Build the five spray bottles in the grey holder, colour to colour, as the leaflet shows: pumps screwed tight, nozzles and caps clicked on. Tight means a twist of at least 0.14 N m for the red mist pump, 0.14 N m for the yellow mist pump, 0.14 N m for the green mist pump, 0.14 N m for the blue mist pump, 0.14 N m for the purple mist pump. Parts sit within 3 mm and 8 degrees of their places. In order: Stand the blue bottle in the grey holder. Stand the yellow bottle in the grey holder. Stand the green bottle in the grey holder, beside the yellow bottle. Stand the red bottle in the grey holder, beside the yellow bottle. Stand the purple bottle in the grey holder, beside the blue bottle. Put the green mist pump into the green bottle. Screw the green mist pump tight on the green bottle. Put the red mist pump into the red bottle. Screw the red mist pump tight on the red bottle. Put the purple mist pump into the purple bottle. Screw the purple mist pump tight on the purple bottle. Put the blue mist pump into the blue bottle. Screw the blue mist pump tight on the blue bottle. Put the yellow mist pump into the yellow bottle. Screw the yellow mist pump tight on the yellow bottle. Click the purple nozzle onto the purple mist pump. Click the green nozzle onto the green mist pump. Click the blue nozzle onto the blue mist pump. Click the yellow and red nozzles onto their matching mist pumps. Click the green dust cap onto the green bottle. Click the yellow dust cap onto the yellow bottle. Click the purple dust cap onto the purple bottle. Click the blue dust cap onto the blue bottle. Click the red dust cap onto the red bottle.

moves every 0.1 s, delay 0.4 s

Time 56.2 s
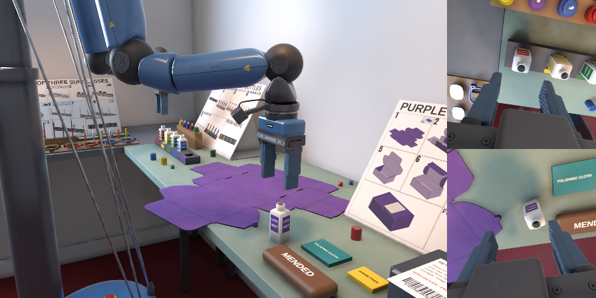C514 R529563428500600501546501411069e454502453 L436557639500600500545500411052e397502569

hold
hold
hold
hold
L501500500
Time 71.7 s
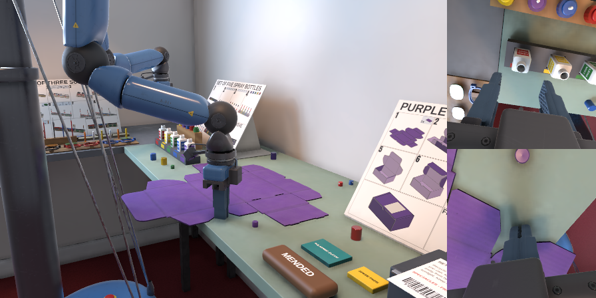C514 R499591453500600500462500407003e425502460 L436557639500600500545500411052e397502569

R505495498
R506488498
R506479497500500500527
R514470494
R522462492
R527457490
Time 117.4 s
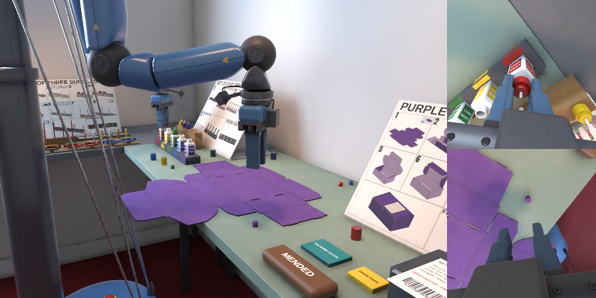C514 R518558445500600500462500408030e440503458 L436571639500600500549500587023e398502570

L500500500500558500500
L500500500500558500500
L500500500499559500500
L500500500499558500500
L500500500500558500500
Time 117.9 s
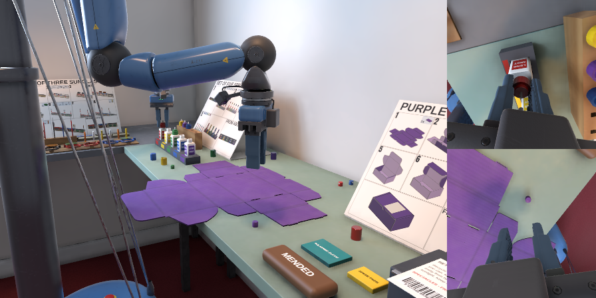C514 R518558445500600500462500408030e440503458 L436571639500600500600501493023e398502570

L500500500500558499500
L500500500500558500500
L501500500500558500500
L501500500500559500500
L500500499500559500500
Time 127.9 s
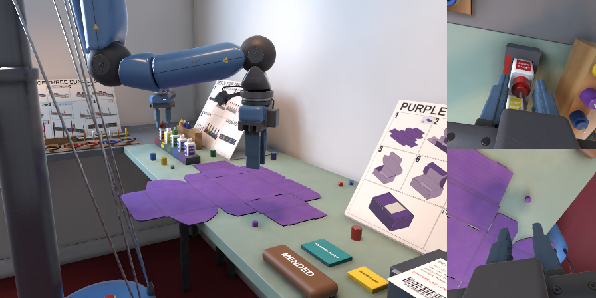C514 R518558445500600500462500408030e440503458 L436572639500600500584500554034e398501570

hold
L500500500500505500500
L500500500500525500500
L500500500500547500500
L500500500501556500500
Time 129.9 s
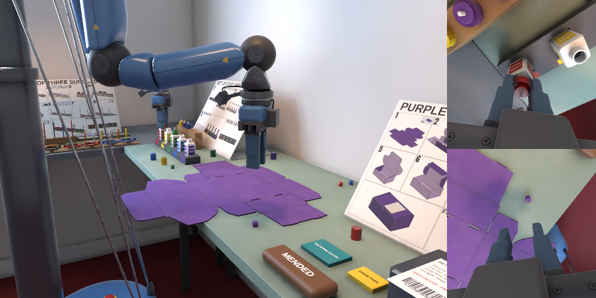C514 R518558445500600500462500408030e440503458 L436572639500600500460500408023e398501570

L500499499500529500500
L500499500500521500500
L500499500500514500500
L500499500500509500500
L500500500500506500500
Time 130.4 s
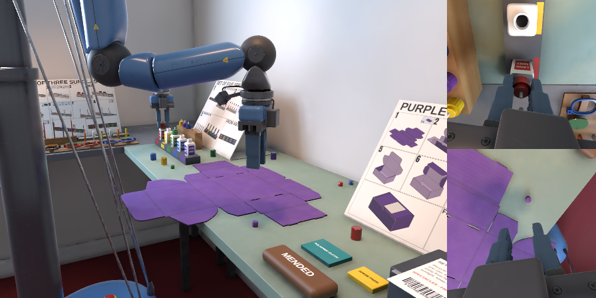C514 R518558445500600500462500408030e440503458 L436572639500600500403500477023e398502570

L500500500500504500500
hold
hold
L500500500500502500516
hold
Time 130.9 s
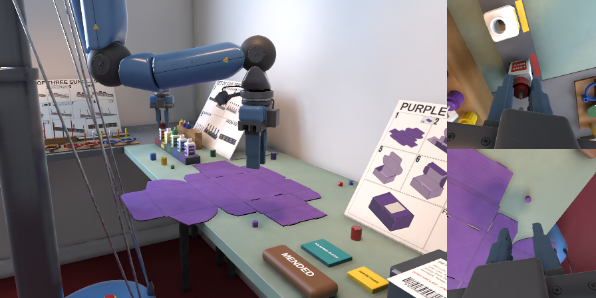C514 R518558445500600500462500408030e440503458 L436572639500600500400500501023e398502570

hold
hold
hold
hold
L500491500
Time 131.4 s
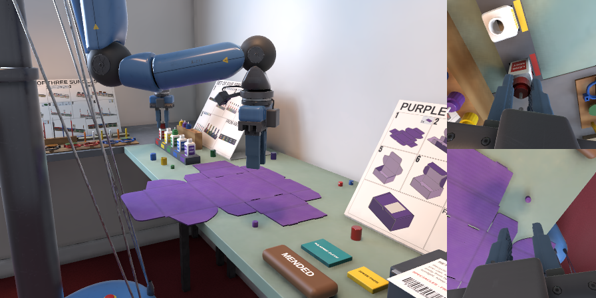C514 R518558445500600500462500408030e440503458 L436572639500600500400500503023e398502570

L500478500500499500500
L508473504500494500500
L523477510500485500500
L534485515500478500500
L539493518499474500500
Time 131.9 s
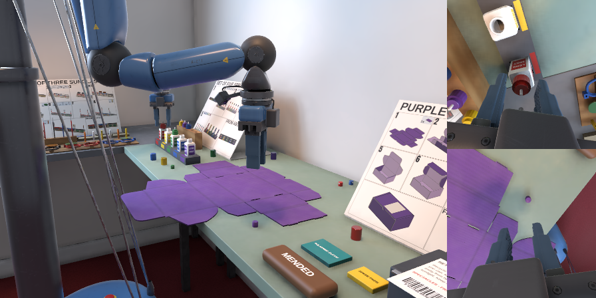C514 R518558445500600500462500408030e440503458 L436569639500600500400500504039e398502570

L538500517499476500500
L531505514500482500500
L519506508501489499500
L507502503501495499500
hold
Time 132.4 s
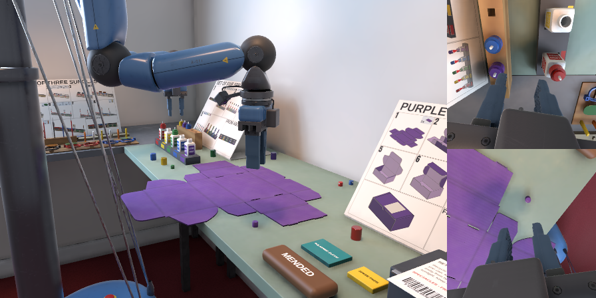C514 R518558445500600500462500408030e440503458 L451561646500600500405500468039e405498579

hold
hold
hold
hold
L500501501
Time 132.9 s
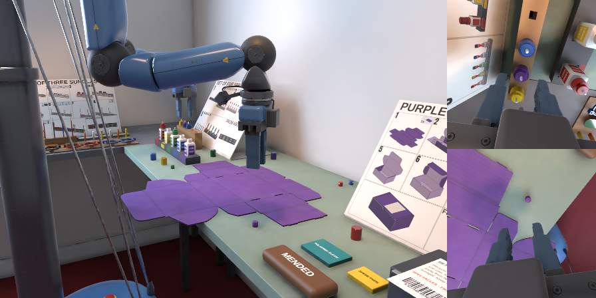C514 R518558445500600500462500408030e440503458 L458563649500600500411500455039e411495585

hold
hold
hold
L500512501
L499524501
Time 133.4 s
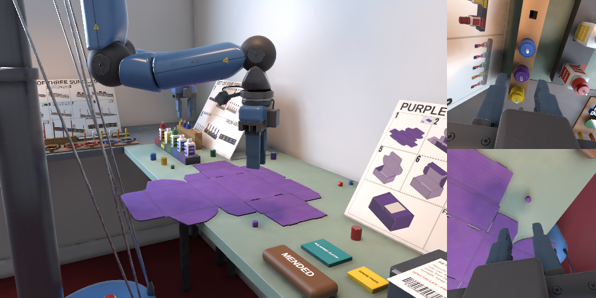C514 R518558445500600500462500408030e440503458 L458563649500600500411500455039e411495585

L499523501
L500517500
L500509500
L500502500500500500500
hold
L500500499500500500461
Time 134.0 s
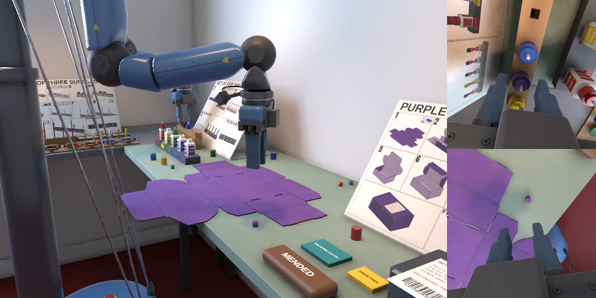C514 R518558445500600500462500408030e440503458 L458571650500600500411500455039e412494586

hold
hold
hold
L499499500
hold
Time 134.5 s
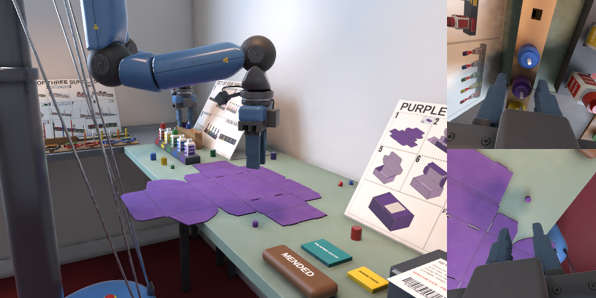C514 R518558445500600500462500408030e440503458 L458573650500600500411500455039e413494587

L500498500
L500487500
L500475500
L500470500
L500469500
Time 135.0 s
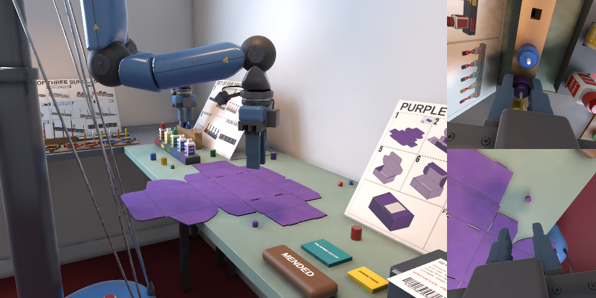C514 R518558445500600500462500408030e440503458 L458573650500600500411500455023e413494587

L500470500
L500474500
L500484500
hold
hold
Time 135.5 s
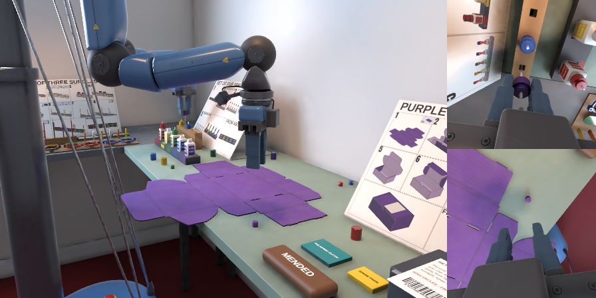C514 R518558445500600500462500408030e440503458 L458559650500600501411500455023e411495585

hold
L502489488500485500500
L503480475500468500500
L504484466500458500500
L506492462499452500500
L506497463499450500500
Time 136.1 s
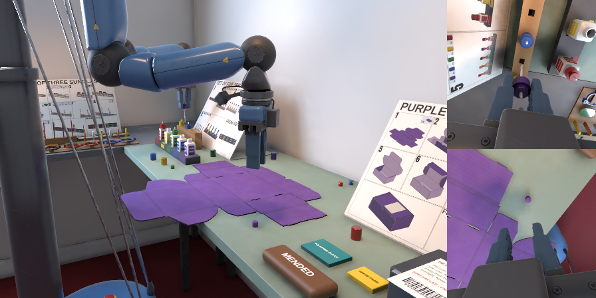C514 R518558445500600500462500408030e440503458 L458553650500600500411500455023e411495585

L505500465499450500500
L505501468499450500500
L505500469500450500500
L504500470500450500500
L504500470499449500500
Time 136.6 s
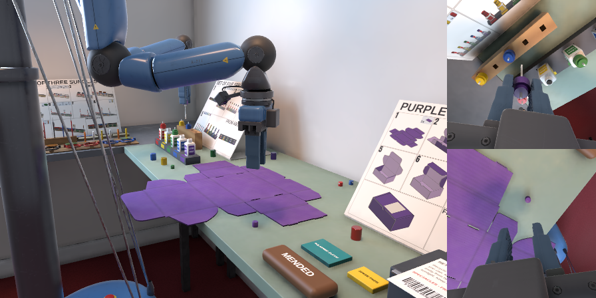C514 R518558445500600500462500408030e440503458 L461546632500600500470500405023e407499574

L505500471499449499500
L504500472500450500500
L504500472500450500500
L504500471500449500500
L505500470499449499500
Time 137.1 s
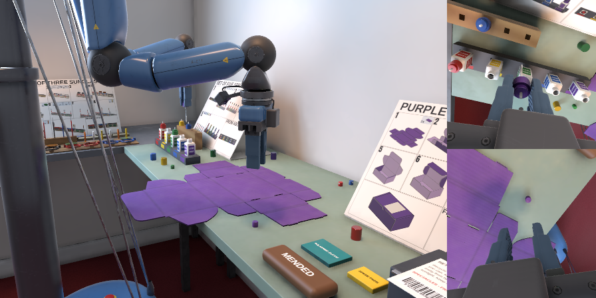C514 R518558445500600500462500408030e440503458 L463547615500600500562500421023e402502565

L505500469499450499500
L505499469500451500500
L504500468500451500500
L505501466499452499500
L505502465499454500500
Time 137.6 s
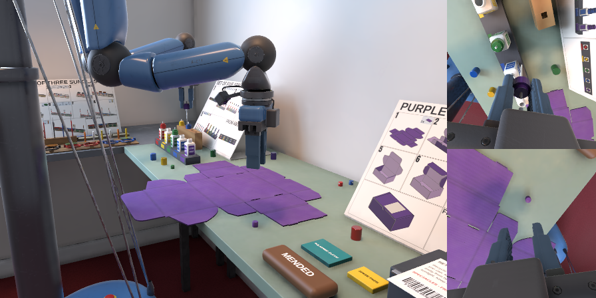C514 R518558445500600500462500408030e440503458 L466547598500600500600500507023e398503559

L505506467499458500500
L505513471500464500500
L503512482500476500500
L501505494
L500500499
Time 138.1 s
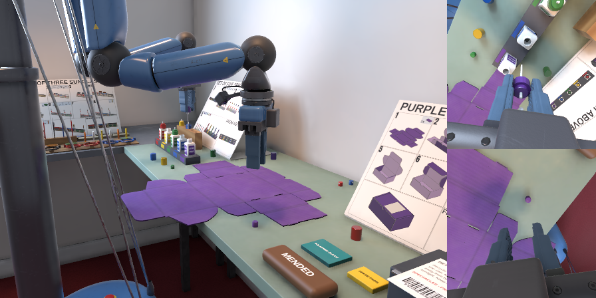C514 R518558445500600500462500408030e440503458 L468547580500600500555500584023e394503556

hold
hold
hold
hold
hold
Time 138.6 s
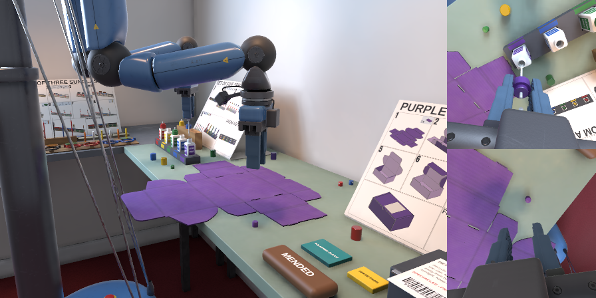C514 R518558445500600500462500408030e440503458 L470551571500600500521500598023e393503555

hold
L501511500
L501524500
L501528500
L500525500
L500514500
L500504500
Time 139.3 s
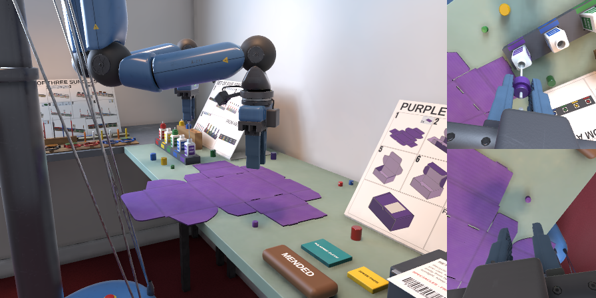C514 R518558445500600500462500408030e440503458 L470555571500600500522500598023e393503555

hold
hold
L500508500
L500517500
L500516500
L500510500
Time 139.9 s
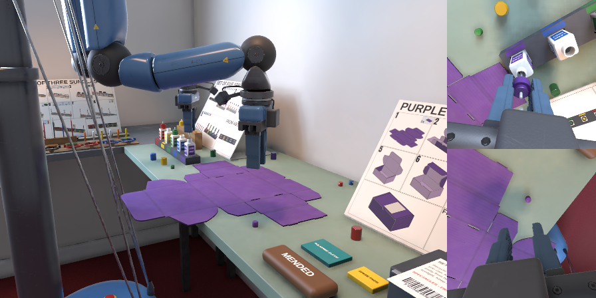C514 R518558445500600500462500408030e440503458 L470563571500600500522500598023e392503555

L500507500
L500506500
L500503500
hold
hold
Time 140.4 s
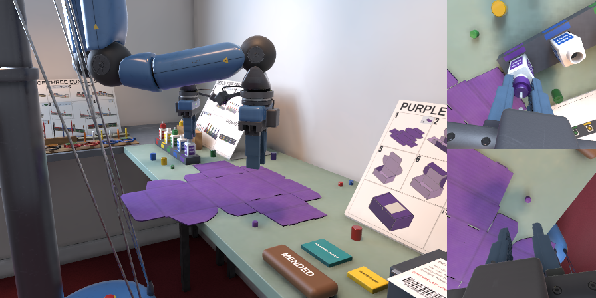C514 R518558445500600500462500408030e440503458 L470570572500600500522500598023e393503555

L500501500500524500500
L500501499500549500500
L500501499500558500500
L499501500500559500500
L499501500500559500500
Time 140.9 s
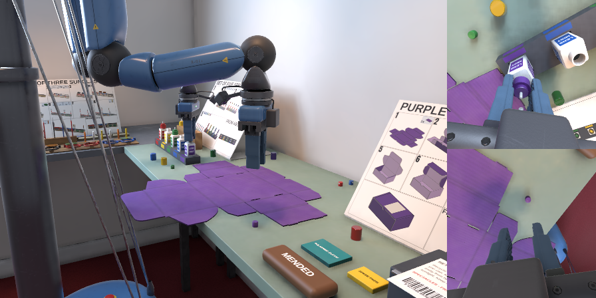C514 R518558445500600500462500408030e440503458 L470571571500600500522500598023e393503555

L500501500500559500500
L500501500500559500500
L500501500500559500500
L500501500500559500500
L500501500500559500500
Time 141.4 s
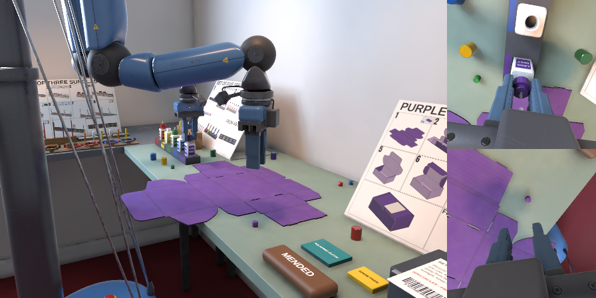C514 R518558445500600500462500408030e440503458 L470571571500600501595500531023e392503555

L500501500500559500500
L500501500500559500500
L500501500500559500500
L500501500500559500500
L500501501500559500500
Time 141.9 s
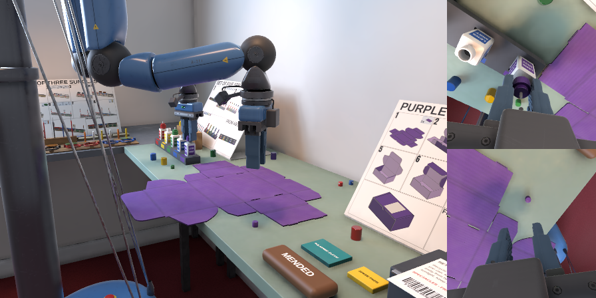C514 R518558445500600500462500408030e440503458 L470571571500600500569500428023e392503555

L500501501500559500500
L500501500500559500500
L500500500500559500500
L500500500500559500500
L501500500500558500500
